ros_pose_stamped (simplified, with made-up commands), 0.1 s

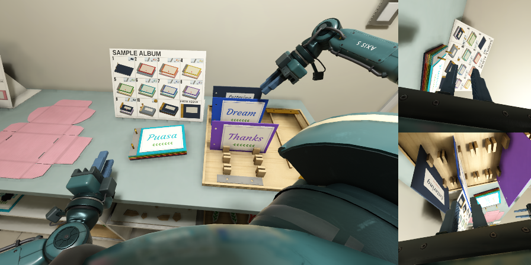R 379 -543 202, 39 42 -82, -76 65 -3, 22. L 472 5 114, 88 -47 -9, 11 2 99, 26. Base. Head -36 44. Camera 96 -48 486, 58 -42 -70, -59 -81 0
right_pose: {position: {x: 0.3789, y: -0.5435, z: 0.2023}, orientation: {x: -0.400, y: 0.865, z: 0.115, w: 0.280}}
right_gripper: {position: 0.0221}
left_pose: {position: {x: 0.4722, y: 0.0047, z: 0.1142}, orientation: {x: 0.620, y: 0.402, z: 0.326, w: 0.589}}
left_gripper: {position: 0.0261}
base: {forward: 0.0000, left: 0.0000, turn_left: 0.000}
head: {pan: -0.627, tilt: 0.768}

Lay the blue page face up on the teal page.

right_pose: {position: {x: 0.3787, y: -0.5421, z: 0.1803}, orientation: {x: -0.400, y: 0.865, z: 0.115, w: 0.280}}
left_pose: {position: {x: 0.4722, y: 0.0047, z: 0.1141}, orientation: {x: 0.620, y: 0.402, z: 0.326, w: 0.589}}
base: {forward: -0.0002, left: -0.0001, turn_left: 0.000}
